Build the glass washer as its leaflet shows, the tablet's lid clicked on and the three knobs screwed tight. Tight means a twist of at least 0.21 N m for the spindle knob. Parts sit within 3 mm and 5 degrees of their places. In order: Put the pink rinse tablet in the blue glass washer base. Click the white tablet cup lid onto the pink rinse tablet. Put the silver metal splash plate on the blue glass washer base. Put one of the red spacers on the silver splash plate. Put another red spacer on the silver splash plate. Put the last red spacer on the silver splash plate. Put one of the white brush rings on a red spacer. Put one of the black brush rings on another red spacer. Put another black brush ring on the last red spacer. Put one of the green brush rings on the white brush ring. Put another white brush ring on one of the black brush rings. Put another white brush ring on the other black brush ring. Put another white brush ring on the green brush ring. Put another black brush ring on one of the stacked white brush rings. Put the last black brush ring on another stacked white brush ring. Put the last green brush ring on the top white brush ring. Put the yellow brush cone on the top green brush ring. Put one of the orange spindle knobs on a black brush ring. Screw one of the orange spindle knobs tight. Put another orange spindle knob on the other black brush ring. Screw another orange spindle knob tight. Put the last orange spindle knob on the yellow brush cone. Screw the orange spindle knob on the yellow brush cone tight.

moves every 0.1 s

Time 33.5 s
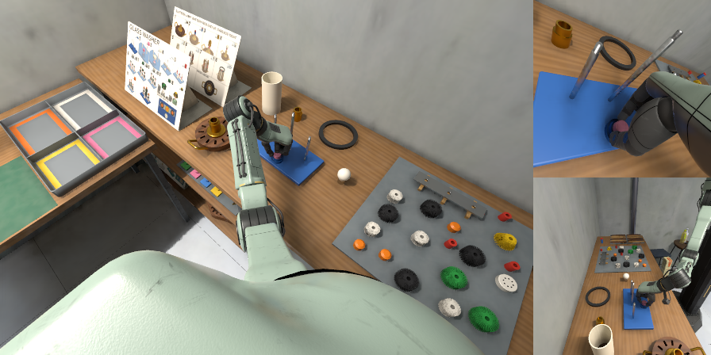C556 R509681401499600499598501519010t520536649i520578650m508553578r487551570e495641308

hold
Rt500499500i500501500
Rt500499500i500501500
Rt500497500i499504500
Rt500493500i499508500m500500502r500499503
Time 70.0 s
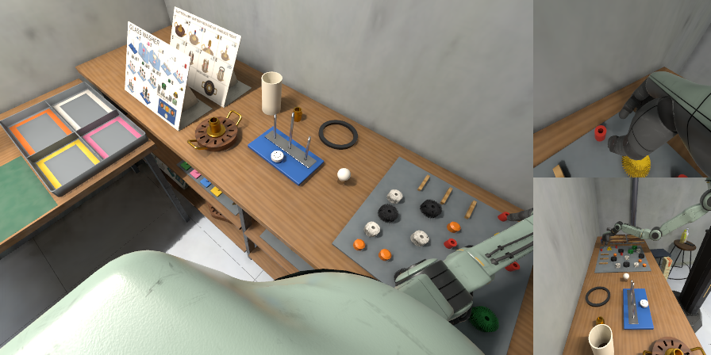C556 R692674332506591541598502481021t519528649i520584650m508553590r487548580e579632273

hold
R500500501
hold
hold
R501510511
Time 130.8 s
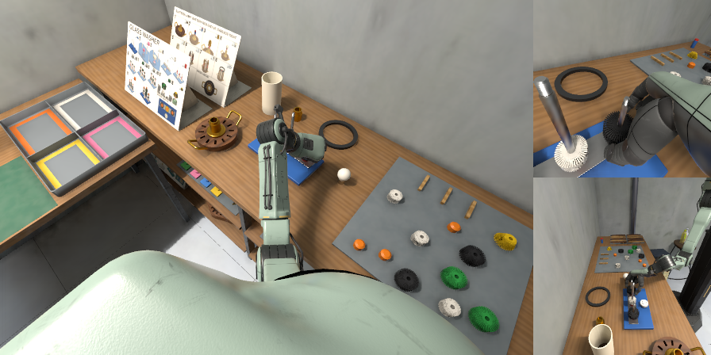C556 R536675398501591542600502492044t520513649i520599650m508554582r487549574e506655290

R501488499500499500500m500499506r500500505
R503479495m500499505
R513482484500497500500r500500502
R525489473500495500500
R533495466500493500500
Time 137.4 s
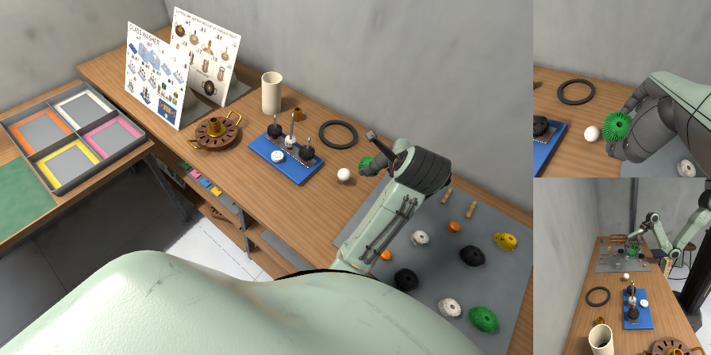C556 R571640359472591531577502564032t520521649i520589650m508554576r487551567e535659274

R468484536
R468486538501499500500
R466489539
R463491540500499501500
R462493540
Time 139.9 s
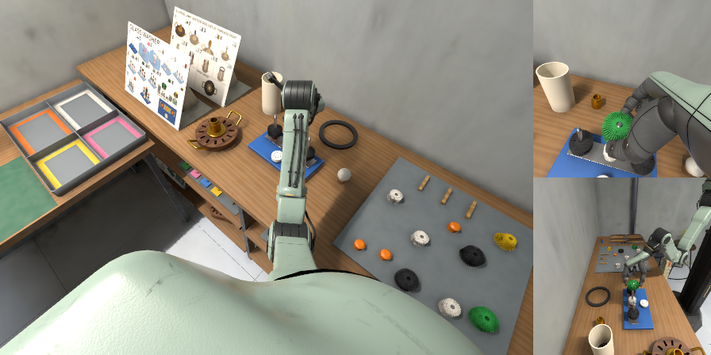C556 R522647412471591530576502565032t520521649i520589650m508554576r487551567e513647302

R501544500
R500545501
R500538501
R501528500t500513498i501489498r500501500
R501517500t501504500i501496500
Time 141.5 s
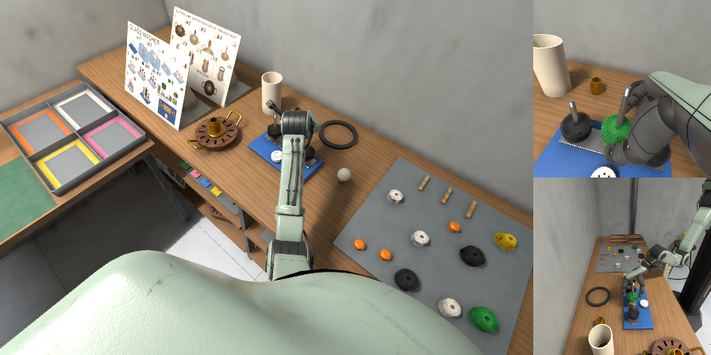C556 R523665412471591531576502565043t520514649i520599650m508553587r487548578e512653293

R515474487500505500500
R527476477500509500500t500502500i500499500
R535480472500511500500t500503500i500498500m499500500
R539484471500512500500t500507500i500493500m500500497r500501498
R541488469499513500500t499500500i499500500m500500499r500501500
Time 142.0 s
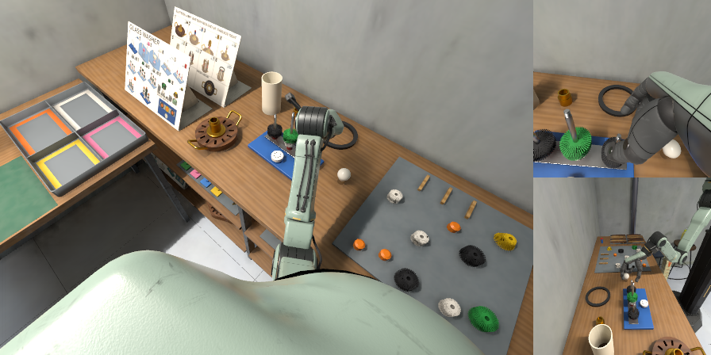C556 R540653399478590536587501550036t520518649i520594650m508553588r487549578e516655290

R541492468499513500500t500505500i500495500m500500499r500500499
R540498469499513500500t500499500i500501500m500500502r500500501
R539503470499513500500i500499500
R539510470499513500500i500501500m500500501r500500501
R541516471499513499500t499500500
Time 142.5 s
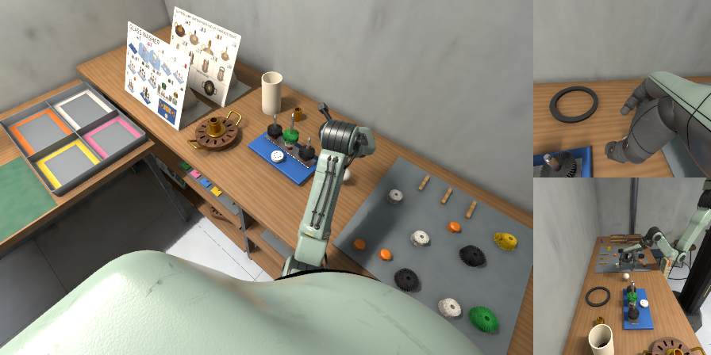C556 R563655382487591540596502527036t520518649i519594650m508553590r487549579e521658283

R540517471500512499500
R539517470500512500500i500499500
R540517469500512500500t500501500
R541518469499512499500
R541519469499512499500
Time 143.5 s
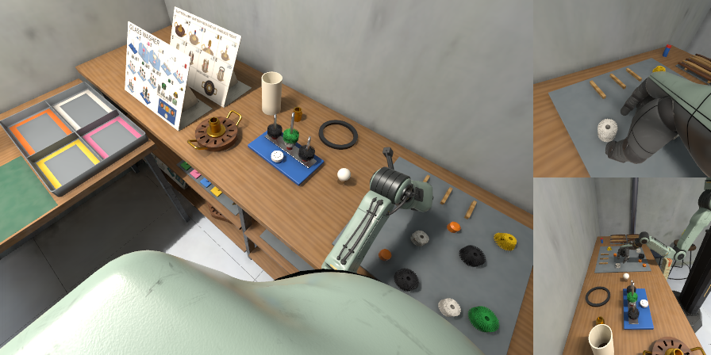C556 R606674352505591542599502483035t519519649i520593650m508553590r487549579e526663266

R510504491499504500500
R502501498
R500500500
R500500500500500499500
hold
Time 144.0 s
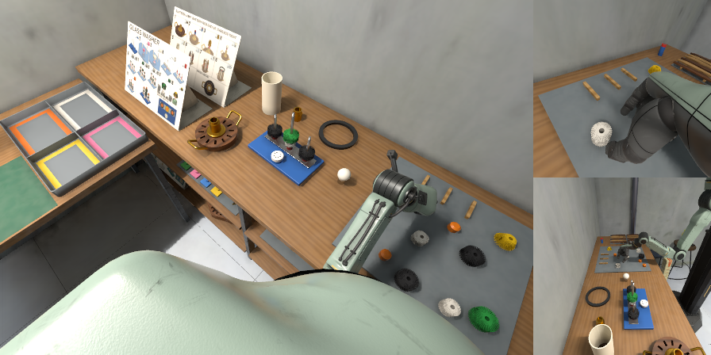C556 R608675350506591542598502481035t519519649i520593650m508553590r487549579e527663266

hold
R502509510
R504518519t500502500i500498500
R504523519i500497500
R504523513t501507499i501493499m500500498r500500498
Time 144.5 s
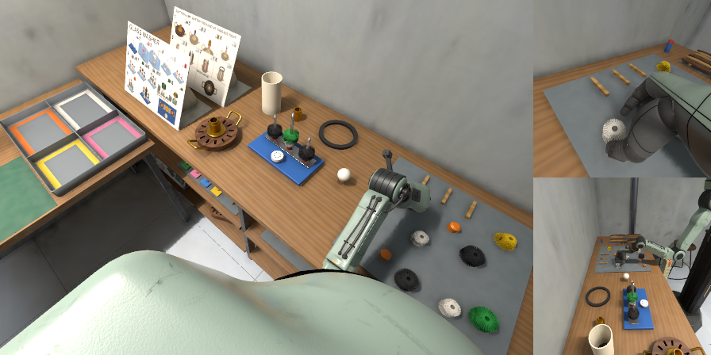C556 R609681356506591541598502481033t519520649i520592650m508553590r487549579e528662268

R502515506t500502500i500497500m500499500r500500501
R500506501t500504500i500496500m500500501r500500501
R499502499t500503500i500496500m500500501
Rt500504500i500495500
Rt500504500i500495500
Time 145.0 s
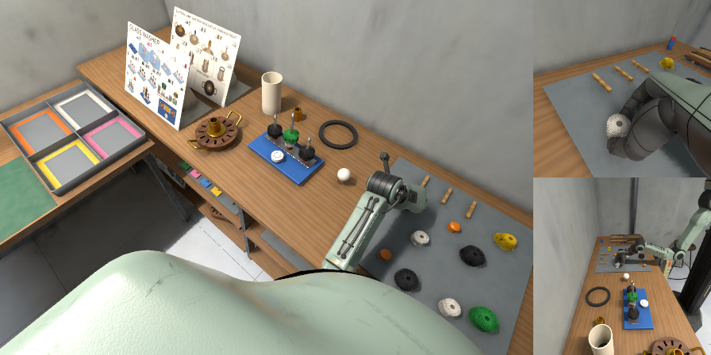C556 R610686358506591542598502481023t520526649i520585650m508552589r487549580e527662268

Rt499500500i499500500
Rt500505499i500495499m500500499r500500499
Rt500511498i501489498m500500496r500500496
R500498500t501515497i502485497
R499486500m500500496r500500496
R496474502t501516497i502485497m500500496r500500497
R487472511500499500500m500500496r500500497
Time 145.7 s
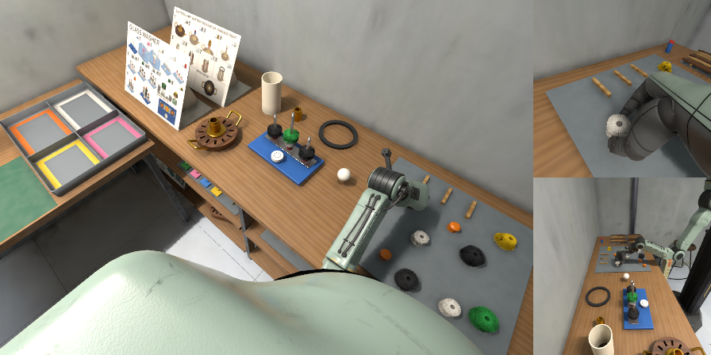C556 R609680358507591542598502481021t519527648i520583650m508552584r487549575e528662269

R478474521500497500500m500500496r500500497
R470476529499496500500i502485496m500500496r500501497
R466477533499496501500
R464478534500497501500m500500497r500501497
R463478533500497500500
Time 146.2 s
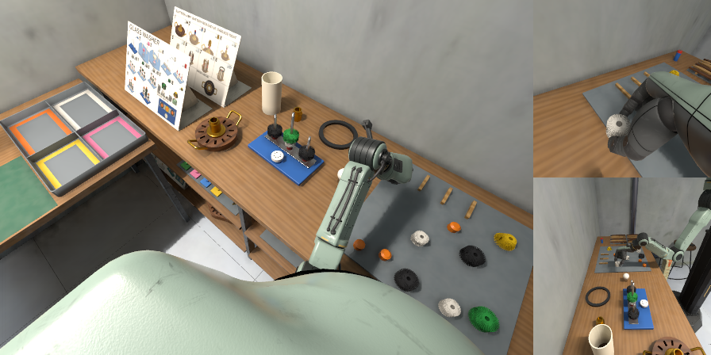C556 R592666373504591542599502487021t519528649i520583650m508553578r487550571e527658280

R464477532500497500500m500501498r500501497
R465477531500497501500
R464480530500497501500
R463481529500497500500
R462482529500497500500
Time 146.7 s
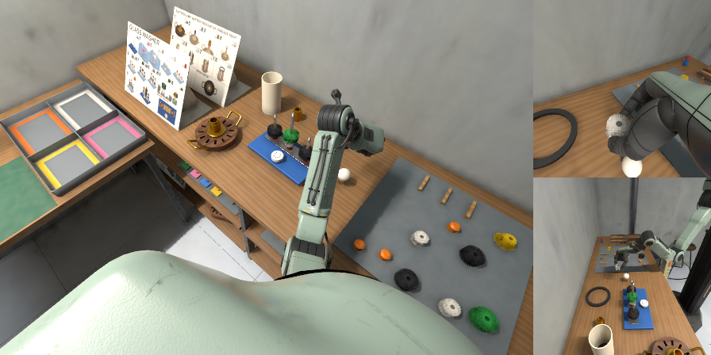C556 R574655389502591542600502491021t519528649i520583650m508554577r487551568e521652294

R461482530
R460482531500498501500
R460481532500497501500
R459482529
R457484527501499500500
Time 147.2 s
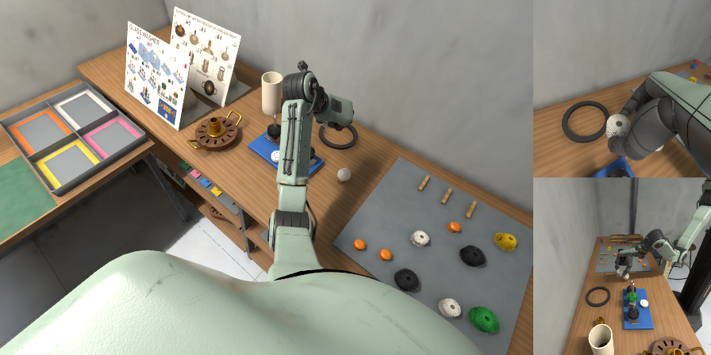C556 R549644407500591542600502495021t519528649i520583650m508554577r487551568e512642309

R457488527
R458492527
R455495526500501501500
R453499524500503501500
R452507518501505500500
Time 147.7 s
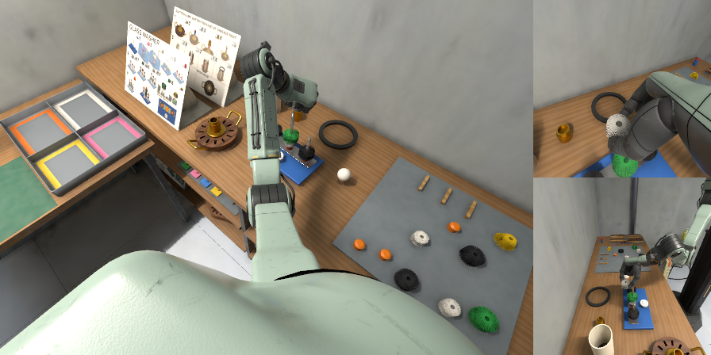C556 R523641422501591542600502493021t519528649i520583650m508554577r487551568e499630319

R453515510501506500500
R463518504500505500500
R476516501500504500500
R489509500
Rt501511498i501490498m500501499r500501499
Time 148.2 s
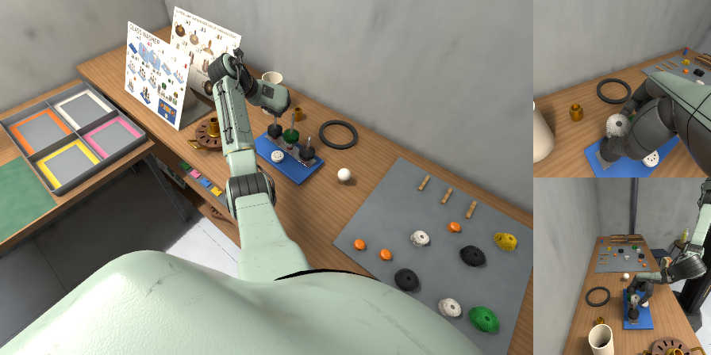C556 R506649424505591542599501484021t519528649i520582650m508554577r487551568e490626321

R501500500500500501500t501509498i501491498
R501500500t501507499i501494499r500501500
R500501500
R501506500m500499501
R503510500r500500501
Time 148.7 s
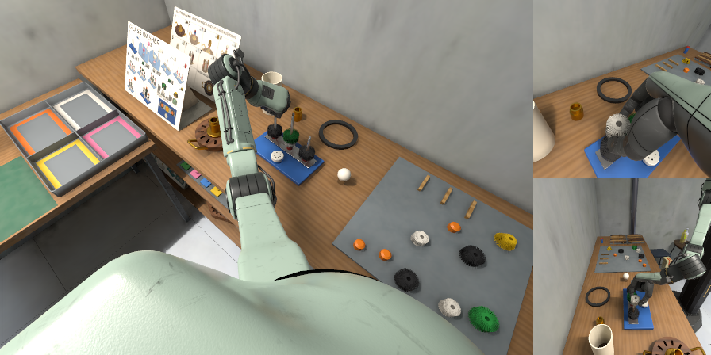C556 R506650424505591542599502484023t520527649i520583650m508554576r487552567e490626321

R503512500
R501514500
R500522499
R499529499
R499530500
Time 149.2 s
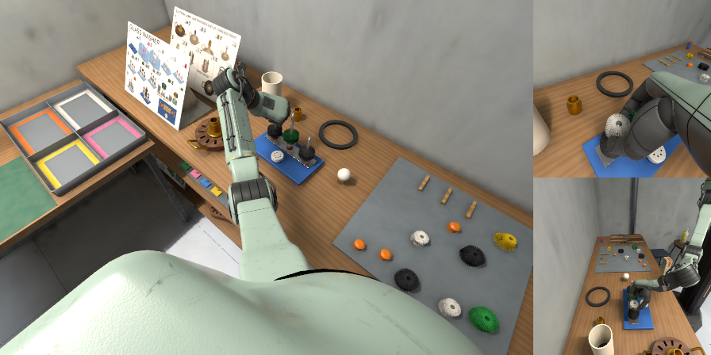C556 R507661424505591542599502484022t520527649i520583650m508553577r487552568e491629319

R500525501t500506499i501494499
R500515500500500500500t500502500i500498500
R501506499t500499500i500501500
R500501500
Rt500499500i500501500
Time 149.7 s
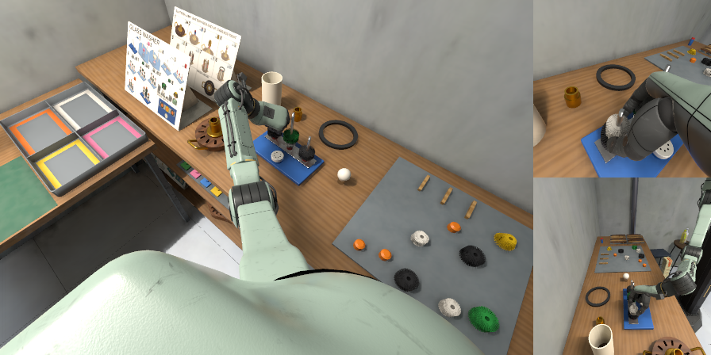C556 R507668425505591542599502484024t520526649i520584650m508553577r487552568e491630318

Rt500499500i500501500
Rt500497500i500503500
Rt500495500i500506500m500499504r500499503
Rt500496500m500500507r500497507
Rt500498500m500500507r500497508
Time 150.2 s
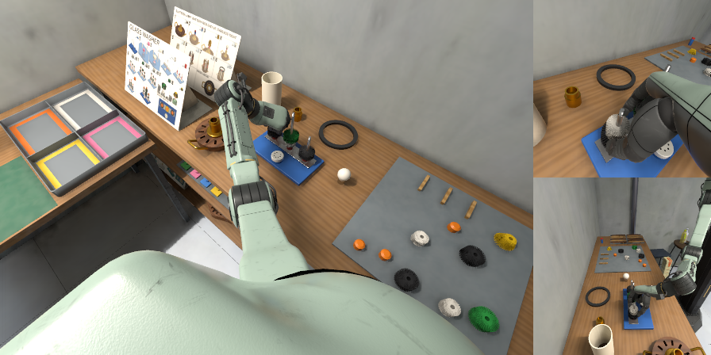C556 R507668425505591542599502484031t520521649i520590650m508553580r487550571e491630318

R501498500m500500507r500498507
R501486500m500499506r500500505
R502472499500500499500r500500503
R503459497500499496500
R505452495500497494500i500501500m500500501
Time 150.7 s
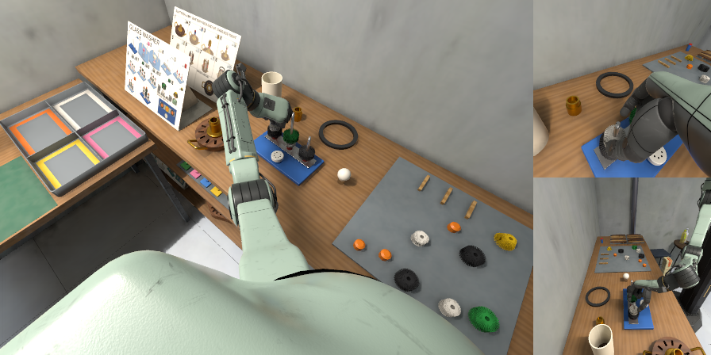C556 R508660424506591542599501485032t520521649i520591650m508552589r487549579e491629319

R512451489500497494500
R520456481501497494500t500499500
R526469473502498496500
R529481467503499497500
R532491464503499498500
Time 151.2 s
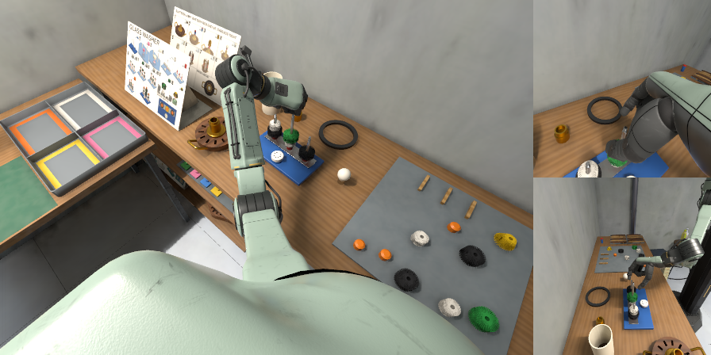C556 R518637414512589545599492490033t520520649i520592650m508552589r487548579e494636313

R535499460503500500500
R536507459503501501500
R536512460503501501500
R537515460503501501500t500499500i500501500
R538516460503501501500
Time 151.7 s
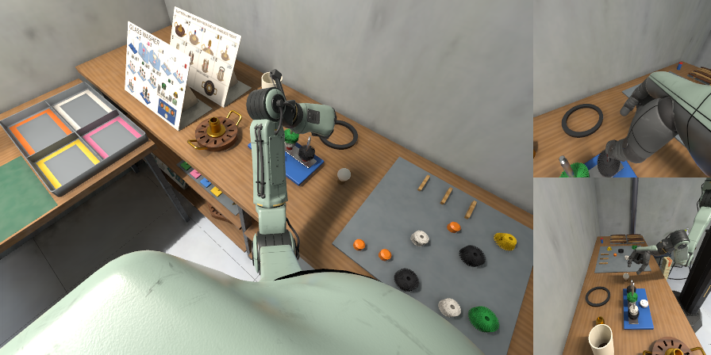C556 R539640391510585551599494490033t520520649i520592650m508552589r487548579e505652295

R538516460502500501500
R537515459502500502500
R536515460
R536516460500501501500
R536516461
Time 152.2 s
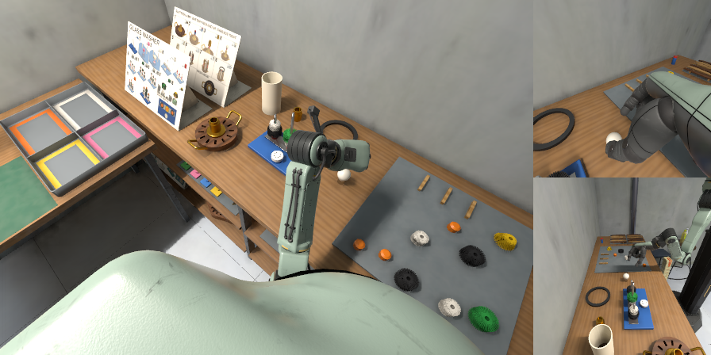C556 R560648369508584554599498490034t519519649i520593650m508552589r487548579e514662274

R537517462499501500500
R537519463499501500500
R537520464498501500500
R537520465497500500500
R537519466497500501500
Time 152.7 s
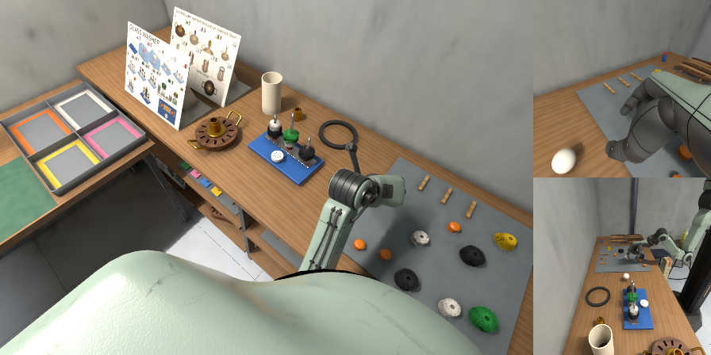C556 R581659348506585552599499490034t519519649i520593650m508552589r487548579e516666256

R538518466497501501500
R538516464497501500500
R537515463497501500500
R537515463497501501500
R537514463496500501500
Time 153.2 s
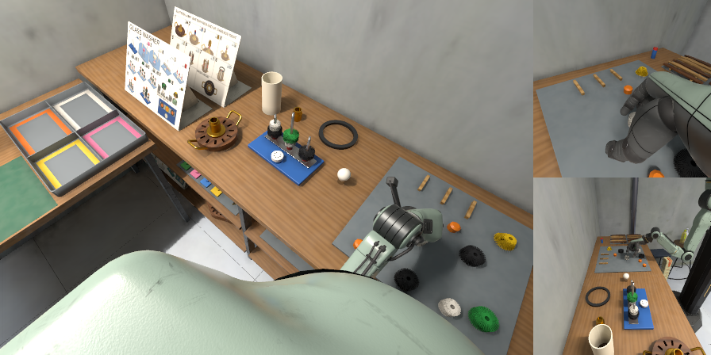C556 R602668328504588547599501490034t519519649i520593650m508552589r487548579e516667249

R537513463496500501500
R531510468496501500500
R523508475497501500500
R513505486498500500500
hold
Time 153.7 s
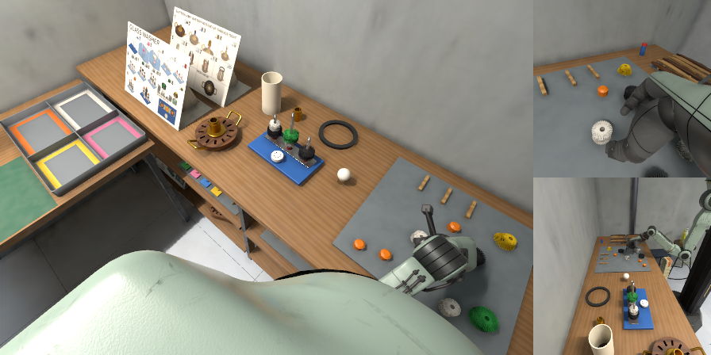C556 R617674313502591542599502490034t519519649i520593650m508552589r487548579e520667248

R500500500
hold
hold
R502508508
R504518518t500501500i500499500
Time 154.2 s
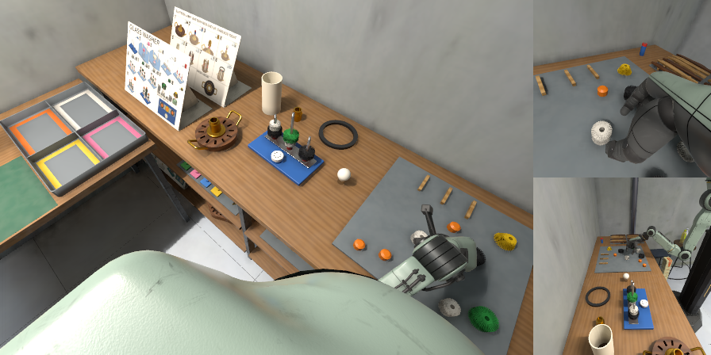C556 R617674313503591542599502490034t519519649i520593650m508552589r487548579e520667248

R504523520t500503500i500497500
R503523516t500501500i500499500
R501516509t500504500i500497500
R500508502t500505500i500494500
R500503500
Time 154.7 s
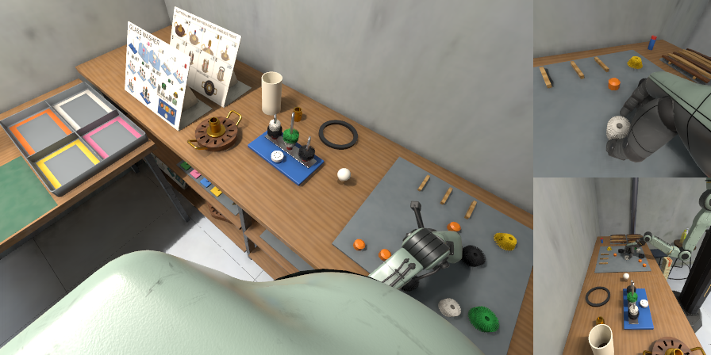C556 R618685321503591542599502490028t520523649i520589650m508552589r487548579e520667249

Rt500505500i500494500
R500500500500501500500t500504500i500494500
Rt500501500i500497500
Rt500504499i501494499
Rt500511497i501489497m500500497r500500497
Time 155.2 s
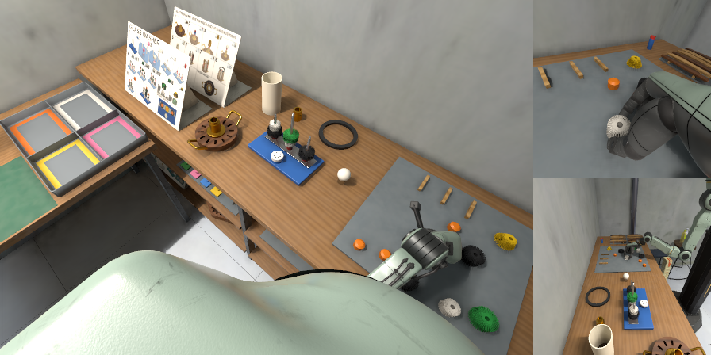C556 R619685321503591542599502489023t520526649i520584651m508552589r487548579e520667249

Rt501516496i502484496m500500496r500500496
R500490500
R499477500t502516497m500500496r500500497
R492472507i502485496m500500496r500500497
R482473517m500500496r500500497
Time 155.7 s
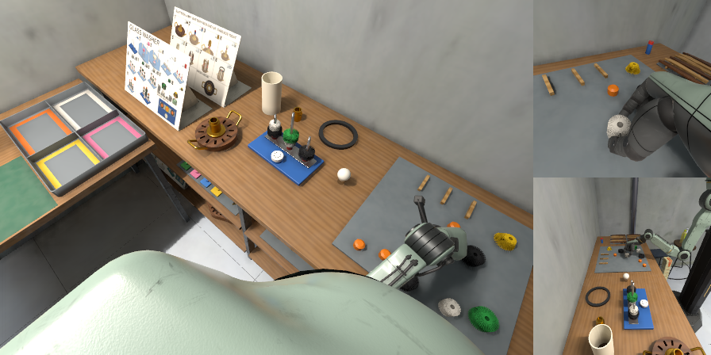C556 R618679321503591542599502489021t519528648i520582650m508552584r487549575e522666251

R474476525500499500500m500500496r500501497
R469478530m500500496r500501497
R467479531
R466481532m500501497r500501497
R466483534500499501500
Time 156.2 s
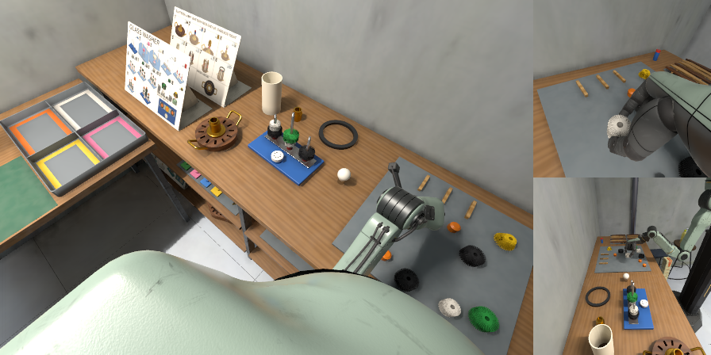C556 R600665337504591542599501489021t519527648i520582650m508553578r487550570e522665258

R467484536
R468484536m500501499r500502499
R467482535
R465482534500499501500
R463483534
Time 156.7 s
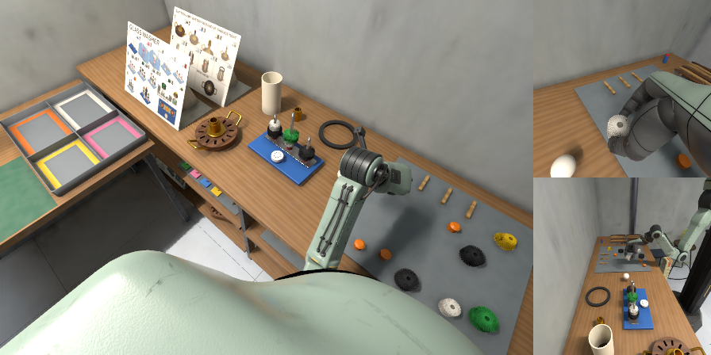C556 R583656355503591542599501490021t519527648i520582650m508554576r487552568e522662272

R463485535
R464488534500499500500
R464489533
R463490532500499501500
R463493533
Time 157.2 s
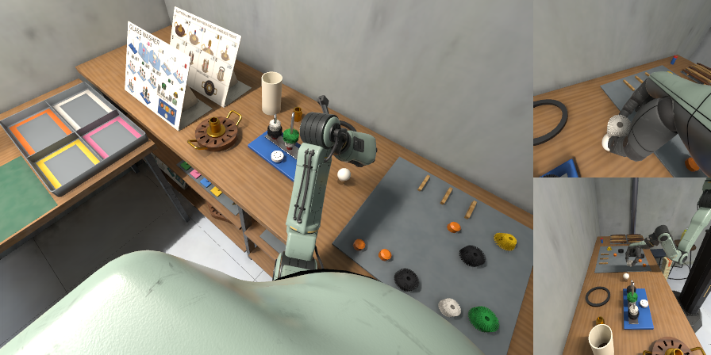C556 R560648375503591542600501491021t519527648i520582650m508554576r487552568e516656287

R463496534
R463498536501498500500
R464499536
R469500530
R477502522
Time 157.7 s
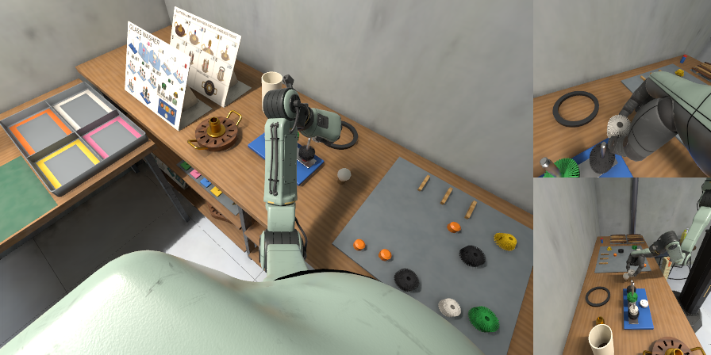C556 R540647394502591542600501492021t519527648i520582650m508554576r487552568e508649299

R487502513
hold
hold
hold
hold
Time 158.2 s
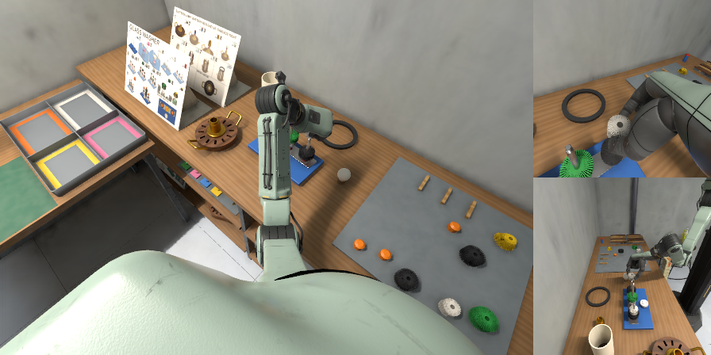C556 R536648397502591542600501492021t519527648i520582650m508554576r487552568e506648301

R499506500
R498512500t503516497
R499514499
R500514500
R500522501
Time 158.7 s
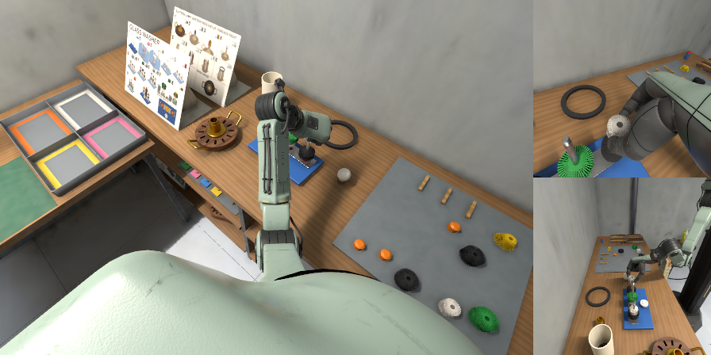C556 R536654398502591542600501492021t520527648i520582650m508554576r487552568e506650298

R500531500
R500531500
R500525500t501512498i501489498
R500514500t500504499i500496499
R500506500t500499500i500501500
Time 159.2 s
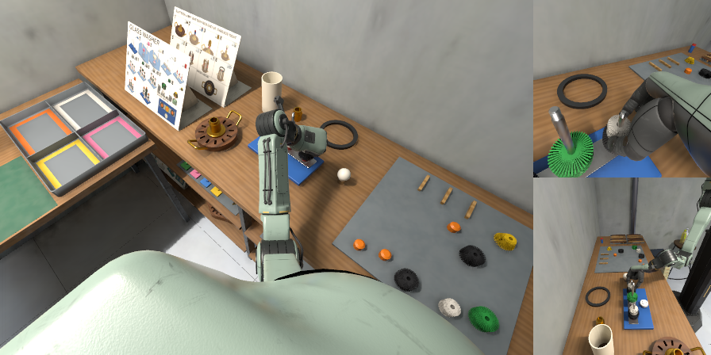C556 R536668398502591542600502492022t520527648i520583650m508554576r487552568e506653293

hold
Rt500499500
Rt500499500i500501500
Rt501497500i500502500
Rt501494500i500507500m500499504r500498503
Rt500496500i500505500m500499507r500497507
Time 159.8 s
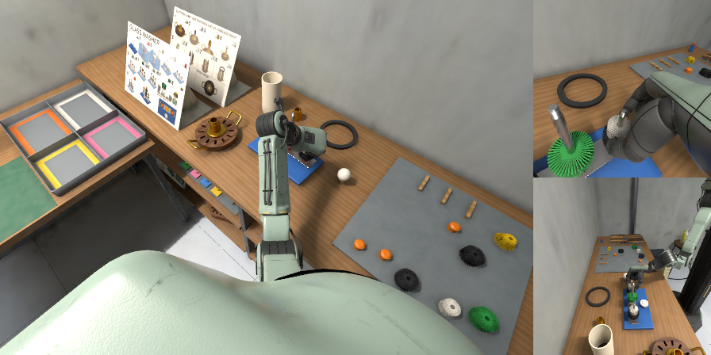C556 R536668398502591542600502492030t520522649i520589650m508553578r487551569e506653293

Rm500500507r500497508
R500498500t499500500m499500507r500498507
R500488498m499500506r500499505
R502479494m500499505
R510482483499498500500m500500502r500500502
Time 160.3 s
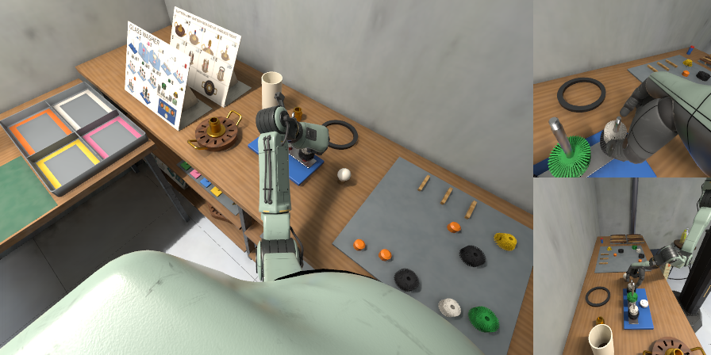C556 R537662396502590543600502493031t519521649i520590650m508552588r487548579e507653293

R519491472499497500500i500501500m500500502
R525498463500497500500
R528501458500496500500
R529502457500496500500
R529502457500496500500t500499500
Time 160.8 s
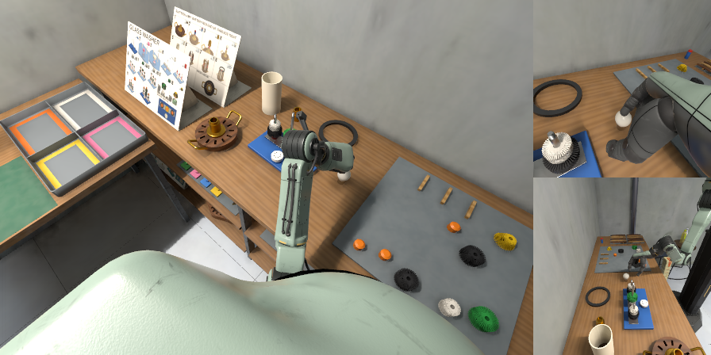C556 R550661376499591542600502500032t519521649i520591650m508553589r487548580e512661278

R529503456500497500500
R529505455499497500500
R529504454499496500500
R529503454500496500500i500501500
R530504454500497500500
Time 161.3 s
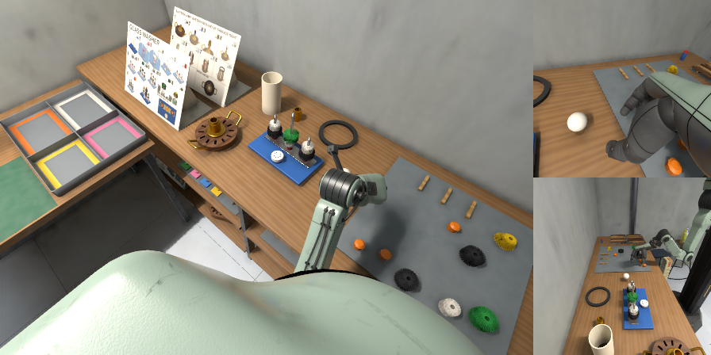C556 R568663349494591542600503508033t519520649i520592650m508553589r487548580e514666257

R530506454500497499500
R528507456500497499500
R527507458499497499500t500499500
R526506461499497499500
R526505462500497500500
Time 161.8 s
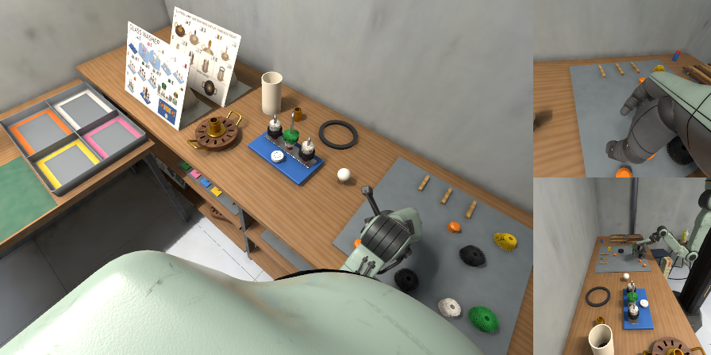C556 R584667325492591541599502515034t519520649i520592650m508553589r487548580e510668243

R526505463500498500500
R526504463499498500500
R526504463499497499500
R525503462500497499500
R524503462500497500500
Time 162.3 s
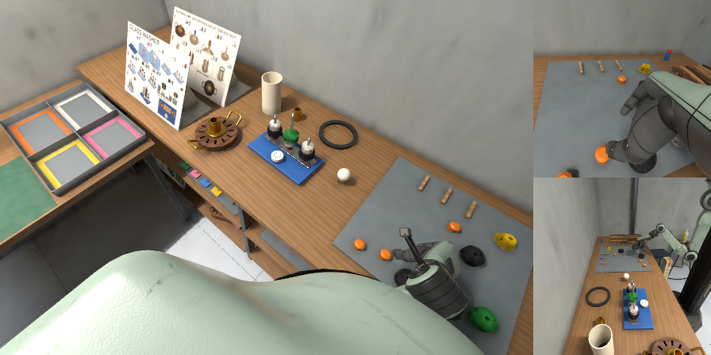C556 R598669304489590541598502522034t519519649i520592650m508553589r487548580e509668241

R525503461499497500500
R527503460499497500500
R529503460499497500500
R529504460499497500500
R530505459499497499500
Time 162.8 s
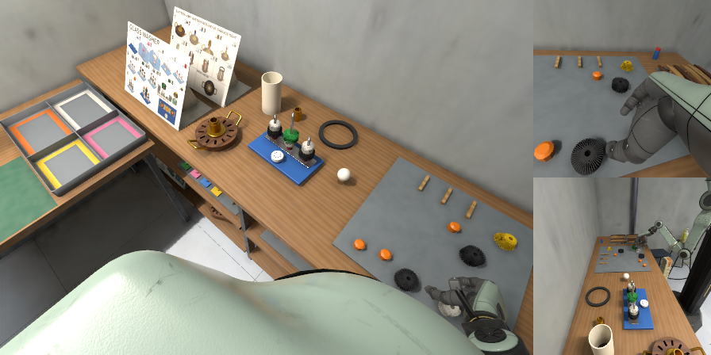C556 R614671281486590540596502528034t519519649i520592650m508553589r487548580e519667242

R531506458499496499500
R527506462499497500500
R520505470499498500500
R511503481
R504500493500500500500
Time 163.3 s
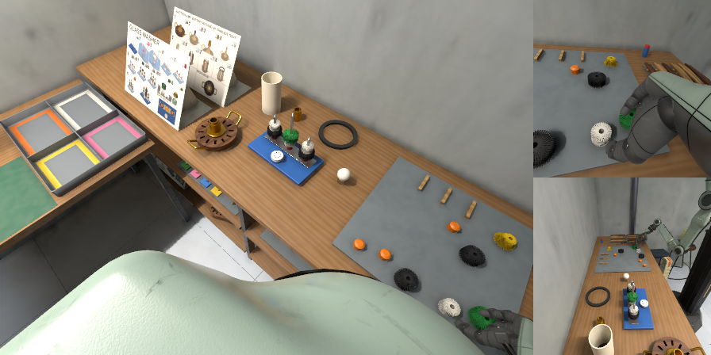C556 R624673266485591539595502533034t519519649i520592650m508553589r487548580e531665238

hold
hold
hold
R496511510
R492523519499500500500t500502500i499498500
